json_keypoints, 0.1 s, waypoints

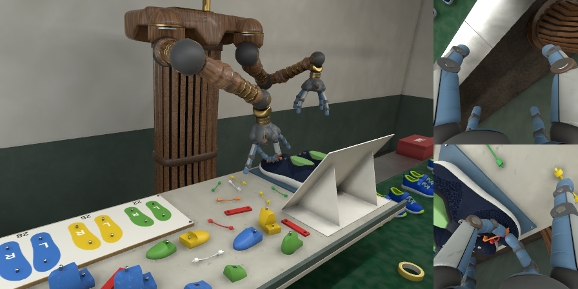R 470 50 80, 3 26 -97, -100 3 -2, 5, tips 0 -12 163, 133 0 168, 0 13 163, -129 0 170. L 267 605 220, 0 0 -100, 0 -100 0, 195, tips 0 110 179, 110 0 179, 0 -110 179, -110 0 179. Base. Camera 1336 -947 557, -74 60 -31, 62 79 4
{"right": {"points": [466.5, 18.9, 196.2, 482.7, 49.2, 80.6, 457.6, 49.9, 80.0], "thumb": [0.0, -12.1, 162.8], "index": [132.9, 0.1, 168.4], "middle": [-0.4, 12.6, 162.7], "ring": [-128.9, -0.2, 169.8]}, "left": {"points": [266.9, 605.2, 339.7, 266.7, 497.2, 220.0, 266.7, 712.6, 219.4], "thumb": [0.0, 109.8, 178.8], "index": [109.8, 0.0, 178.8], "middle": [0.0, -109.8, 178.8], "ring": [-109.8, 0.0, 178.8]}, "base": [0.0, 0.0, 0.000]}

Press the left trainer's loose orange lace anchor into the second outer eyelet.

{"right": {"points": [460.9, 4.7, 195.7, 485.9, 60.2, 91.8, 466.2, 59.4, 88.6], "thumb": [0.0, -8.0, 159.7], "index": [130.8, 0.1, 169.0], "middle": [0.5, 6.6, 158.7], "ring": [-119.9, -0.3, 174.7]}, "left": {"points": [266.6, 604.9, 340.1, 266.5, 497.1, 220.2, 266.5, 712.5, 220.0]}, "base": [0.3, 0.0, 0.000]}
